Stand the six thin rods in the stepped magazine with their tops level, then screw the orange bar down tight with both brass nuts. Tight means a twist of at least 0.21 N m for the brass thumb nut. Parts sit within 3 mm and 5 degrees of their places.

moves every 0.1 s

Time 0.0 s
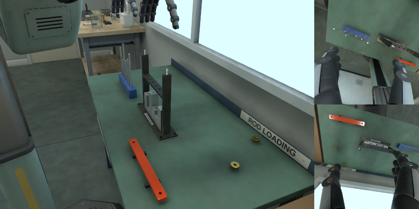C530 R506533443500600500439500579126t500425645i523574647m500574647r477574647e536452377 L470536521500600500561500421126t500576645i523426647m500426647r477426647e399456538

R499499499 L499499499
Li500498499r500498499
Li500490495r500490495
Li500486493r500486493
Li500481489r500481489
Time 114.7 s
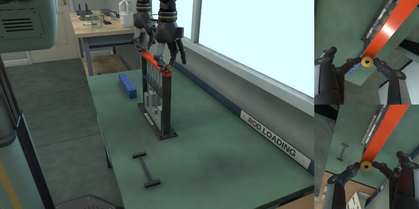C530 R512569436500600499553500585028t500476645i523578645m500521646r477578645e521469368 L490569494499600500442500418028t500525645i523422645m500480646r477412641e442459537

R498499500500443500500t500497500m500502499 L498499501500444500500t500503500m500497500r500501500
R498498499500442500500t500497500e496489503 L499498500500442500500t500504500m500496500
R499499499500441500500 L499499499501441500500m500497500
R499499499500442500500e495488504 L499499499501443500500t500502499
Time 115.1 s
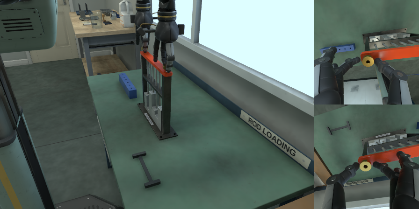C530 R512569436500600500469500595032t500473645i523578645m500523646r477578645e519465370 L490569494499600500525500403034t500529645i523422645m500477646r477418644e442464540

R498499499500441500500i500511494m500502501r500511494 L499499498500442499500t500500499i500491495m500498500r500490494
R498498499500442500500i500513493r500514492 L498499498500442499500t500499500i500486492r500485490e501506502
R499499499500442500500i500516490m500502501r500514492 L498499498500442500500i500486492m500498500r500488492
R500500499500442500500i500512492r500511493e494488505 L499499499500442500500i500488492r500488491
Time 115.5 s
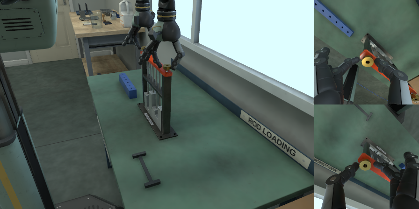C530 R511569436500600500407500537035t500472645i523592637m500525647r477592637e517460371 L490569494500600500590500457036t500528645i523409638m500475646r477406636e441467541

R499500498500441500500m500501500r500508494 L499500499500442500500i500491493e502502499
R499499498500441500500i500506496m500501500r500507495 L499500499500442500500i500492494r500493494
R499499498500442500500i500505496r500505495 L500499498500443500500r500496496e502502500
R500499499500443500500r500504497 L499499498500443500500
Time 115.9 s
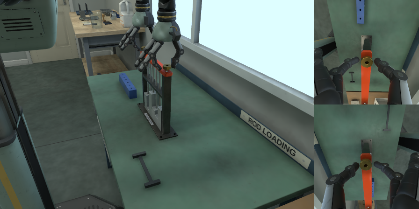C530 R511569435500600500413500451036t500472645i523600631m500526647r477600631e514455373 L490569494500600500591500542036t500528645i523400631m500474646r477400631e441468542

R500499499500441500500i500502498r500503498e492488507 L500498498500441500500i500497498r500498498
R500500498500442500500 L499499498500443500500r500498498
R499500498500442500500 L499500499500442500500
R499500498500442500500i500501499r500501499e497497503 L500499499500442500500e502505501
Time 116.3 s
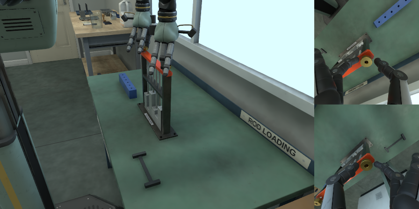C530 R512569435500600500482500402036t500472645i523602630m500526647r477601630e511450375 L490569494500600500526500596036t500528645i523397629m500474646r477402633e441471543

R500499499500441500500e499499502 L500499499500442500500e502495497
R500499499500442500500e503504500 L499499499500442500500r500497498e501493496
R500499499500442500500 L499499498500442500500
R499500499500442500500e502504500 L500499499500443500500r500496496
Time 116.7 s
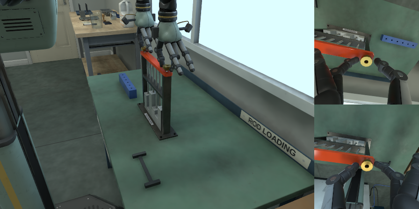C530 R512569435500600500564500423036t500472645i523603629m500526647r477601630e510449376 L490569494500600500443500582036t500528645i523397629m500474646r477400631e442470542

R499499500500443500500 L500499500500443500500e501504501
R499499499500442500500e503504499 L499499500500442500500e501499499
R499499499500441500500 L499499499500442500500
R499500499500446500500 L499499498500446500500e501504501
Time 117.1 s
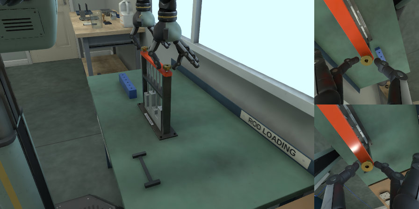C530 R512569436500600500600500500036t500472645i523603629m500526647r477601630e511450376 L490569494500600500401500510036t500528645i523397629m500474646r477398629e442471543

R499499500500465500500 L499499499500465500500
hold
hold
R500499498
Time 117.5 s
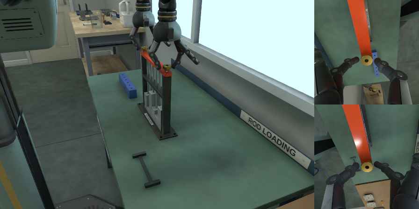C530 R512569436500600499598500520036t500472645i523603629m500526647r477601630e509448377 L490569494500600500401500490036t500528645i523397629m500474646r477397629e442472543

hold
hold
hold
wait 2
R499499498500502500500t500503500m500496500r500501499 L499499498500502500500t500497500m500503500
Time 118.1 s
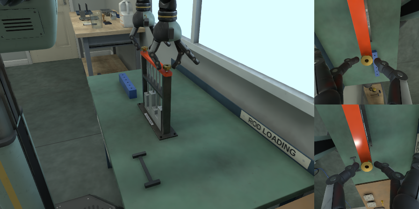C530 R512569436500600499598500519036t500472645i523603629m500526647r477601630e509448377 L490569494500600500400500491036t500528645i523397629m500474646r477397629e442472543

R500499498500504500500t500505500m500495500 L499499498500504500500t500495500m500504500
R500499499501505500500t500505500m500495500 L499500499500505500500m500504500
R499500499501505500500t500505500m500495500 L499500499500505500500t500495500m500504500
R499500499500505500500t500504499i500500501m500493498 L499499499500505500500t500496500m500504500
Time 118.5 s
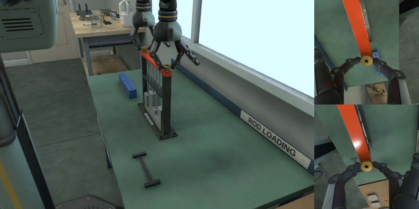C530 R512569436500600500599500512026t500477645i523603629m500521647r477601631e510449376 L490569494500600500400500498027t500523645i523397629m500478646r477397629e442472543

R499500499500509500500t500514495i500496503m500477491r500499501 L499499499500509499500t500495499i500501501m500508498r500501501
R499500499500527500500t500523489i500494505m500465481r500496503 L499499499500527499500t500485494i500503503m500524490r500504503
R499500499500547500500t500523490i500491507m500467483r500493505 L499499498501546500500t500475488i500507506m500537480r500506505e503494496
R499499498500555500500t500522491i500494504r500493505 L499499498501553500500t500476489i500508506r500506505
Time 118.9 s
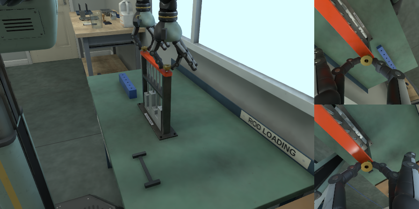C530 R512569436500600500593500463023t500479644i523592638m500519646r477595635e512451375 L490569495500600501411500545022t500521644i523402633m500480646r477402632e441471543

R498498498500557500500t500521492i500497502m500468485r500493505 L498498497500556500500t500477490i500507506m500535482r500506505e502493496
R498499498500557500500r500493504 L498498497500556500500i500506505r500506505
R498499498500558500500i500501499r500493504e507512496 L498498497500557500500i500507504r500507504
R497499498500558499500t500520492m500469485r500493504 L497498497500557500500t500478491i500505503r500507504
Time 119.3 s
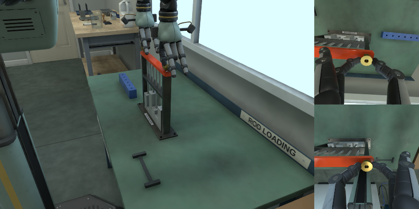C530 R513569435500600500532500405023t500479644i523586642m500519646r477587640e515456372 L491569494501600500474501597022t500521644i523411640m500480646r477410638e441468542

R497499498500558499500t500519493m500470486r500493504 L497498498501556500500m500534483r500507504e503492495
R497499499501558500500m500471487r500493504 L496499498501557500500r500507504
R497499499501557500500t500518493r500494503 L496499499501556501500
R497499499500558500500m500472487e505512498 L495499500501557501500t500479491m500533484r500507503e502493496
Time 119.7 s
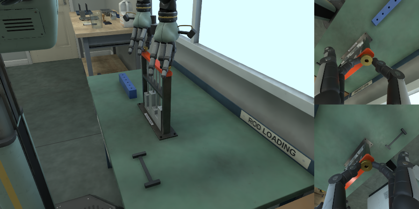C530 R512569435500600500448500414023t500478644i523584643m500519646r477579645e518462369 L491569494500600500556500583022t500521644i523416643m500481646r477417643e442466540

R497499500500557500500t500518493m500473488 L495499500500555500500e500491496
R497499500500558500500 L495499501500556500500e501494496
R497499500500558500500t500517493m500474488 L496499502501557500500m500531485r500502501e501498498
R497499501500557500500 L496499502501556500500t500479492e501505502
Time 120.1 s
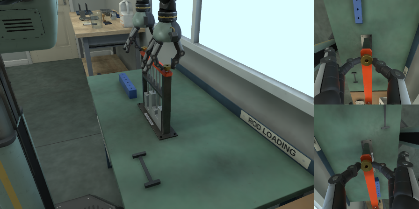C530 R512569435500600500401500484023t500478644i523584643m500519646r477578645e520466368 L491569493501600500599499513022t500521644i523416643m500481646r477422644e442463539

R498499501500558500500 L497499502500556500500t500480492i500495497r500501501e501504501
R498500501500558500500 L497499503500556500500
R498499501500558500500e500501501 L498499503501556500500m500530486
R498499501500557500500e499496502 L499499503501556500500e501503501
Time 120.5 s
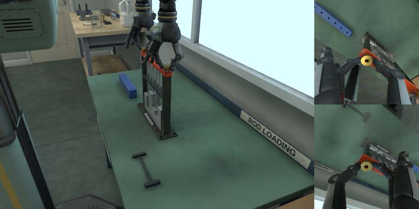C530 R512569435500600500424500565023t500478644i523584643m500519646r477578645e521469368 L490569493500600500575500434022t500521645i523412641m500481646r477422645e442463539

R499500501500557499500t500519492m500472487 L499499503500556500500t500480492m500528487
R499499501500557500500e500499500 L500499503500556500500
R500499500501559500500e499497500 L500499502500557499500t500481492
R500499500500558500500 L500499501500556499500m500527488e501505501
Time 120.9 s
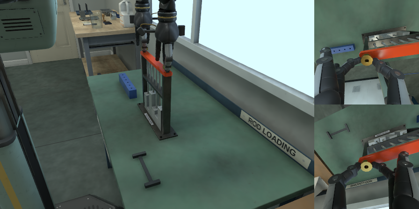C530 R512569436500600500501500600023t500478644i523584643m500519646r477578645e521469368 L490569494500600500501500400022t500521645i523411640m500481646r477422645e441462539

R500499500500558500500e500500501 L501499501501556499500
R500499500500558500500e499498501 L501499501500556500500
R499499499500554500500 L501499500500552500500
R499499499500533500500 L501499499500532500500
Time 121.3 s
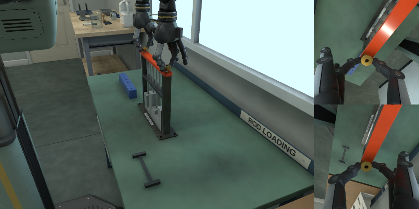C530 R512569436500600500572500569023t500478644i523584643m500519646r477578645e521470368 L490569494500600500430500428022t500521644i523411640m500481646r477422645e442462539

R499499499500512500500 L501499499500512500500
L500499499500502499500
Rt500520492m500471486
hold
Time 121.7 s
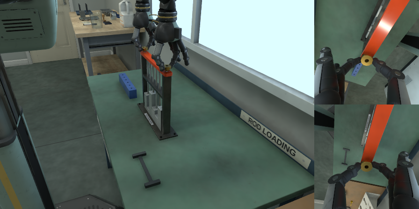C530 R512569436500600500575500566023t500478644i523584643m500519646r477578645e521471368 L490569494500600500427500432022t500521644i523411640m500481646r477422645e441462539

R499499499500499500500t500515495i500504498m500477491 Lt500485495m500521492
R499499499500497500500t500505499i500501499m500492498 L501499499500497500500t500495499m500507498
R499499499500496500500t500499500i500499500m500500501 L501499499500495500500t500501500m500500501
R500499499500495500500m500500499 L500499499500495500500m500499500
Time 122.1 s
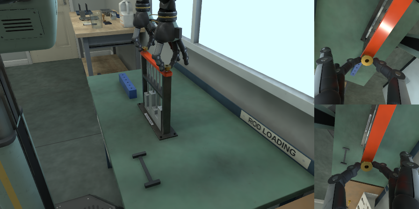C530 R512569436500600500572500569026t500477645i523584643m500521647r477578645e521471368 L490569494500600500430500429026t500524645i523411640m500480647r477422645e442462539

R500500499500491500500i500497502m500500499e499496501 L500500498500491500500t500500499
R499500499500473500500t500499499i500499501m500500499 L500500498500472500500t500500499m500499499
R499499499500453500500t500497500i500501500m500504500r500504498 L500499499500452500500t500502499m500497499
R499499499500443500500t500496500i500503498m500505500e496489503 L498499500500442500500t500503500m500496500
